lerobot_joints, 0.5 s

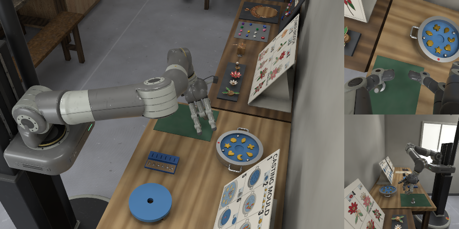R joints 1 75 72 104 100 -89 34, 539 409 76, 44 2 -90, 15 -99 6, 30, tips 0 -28 158, 30 124 158, 0 26 160, -30 125 157. Torso joints 780. Camera 658 -706 1122, -17 70 -69, 97 23 -1
{"j1.pos": 0.9, "j2.pos": 74.5, "j3.pos": 72.4, "j4.pos": 104.4, "j5.pos": 100.4, "j6.pos": -89.1, "j7.pos": 34.5, "grip.pos": 20, "thumb_x.pos": 0.0, "thumb_y.pos": -28.0, "thumb_z.pos": 157.5, "index_x.pos": 30.3, "index_y.pos": 123.8, "index_z.pos": 157.8, "middle_x.pos": 0.0, "middle_y.pos": 25.6, "middle_z.pos": 159.9, "ring_x.pos": -30.3, "ring_y.pos": 124.5, "ring_z.pos": 157.2, "t1.pos": 779.7}

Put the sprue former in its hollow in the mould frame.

{"j1.pos": -1.8, "j2.pos": 78.2, "j3.pos": 71.3, "j4.pos": 113.8, "j5.pos": 81.4, "j6.pos": -85.7, "j7.pos": 30.5, "grip.pos": 20, "thumb_x.pos": 0.0, "thumb_y.pos": -28.8, "thumb_z.pos": 158.2, "index_x.pos": 30.3, "index_y.pos": 125.2, "index_z.pos": 156.9, "middle_x.pos": 0.0, "middle_y.pos": 25.7, "middle_z.pos": 159.9, "ring_x.pos": -30.3, "ring_y.pos": 124.5, "ring_z.pos": 157.4, "t1.pos": 780.1}
